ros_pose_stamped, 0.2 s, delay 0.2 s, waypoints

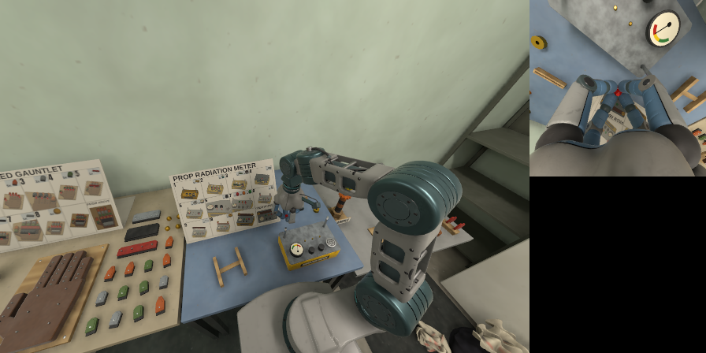R 398 -48 134, 1 1 -100, 9 100 1, 11, tips 0 -14 156, 15 0 157, 0 15 157, -15 0 157. Base. Camera 21 142 724, 71 -19 -68, -25 -97 0
pose: {position: {x: 0.3977, y: -0.0480, z: 0.1343}, orientation: {x: 0.043, y: 0.999, z: 0.003, w: 0.004}}
gripper: {position: 0.0107}
thumb: {thumb_x: 0.0000, thumb_y: -0.0144, thumb_z: 0.1562}
index: {index_x: 0.0148, index_y: 0.0000, index_z: 0.1567}
middle: {middle_x: 0.0000, middle_y: 0.0153, middle_z: 0.1566}
ring: {ring_x: -0.0149, ring_y: 0.0000, ring_z: 0.1567}
base: {forward: 0.0000, left: 0.0000, turn_left: 0.000}

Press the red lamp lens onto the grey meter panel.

pose: {position: {x: 0.3382, y: -0.1209, z: 0.1279}, orientation: {x: 0.048, y: 0.999, z: 0.001, w: 0.002}}
gripper: {position: 0.0000}
thumb: {thumb_x: 0.0000, thumb_y: -0.0095, thumb_z: 0.1540}
index: {index_x: 0.0059, index_y: 0.0000, index_z: 0.1524}
middle: {middle_x: 0.0000, middle_y: 0.0066, middle_z: 0.1526}
ring: {ring_x: -0.0060, ring_y: 0.0000, ring_z: 0.1525}
